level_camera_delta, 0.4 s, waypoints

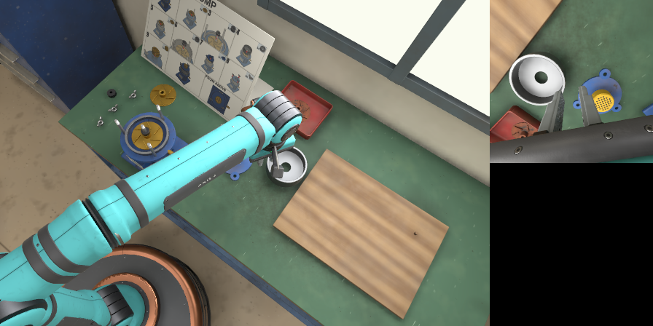R 75 804 329, 0 100 1, -93 0 -36, 24. Camera 922, 2 93 37, 100 -2 0

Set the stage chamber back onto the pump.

R517573496499498500500
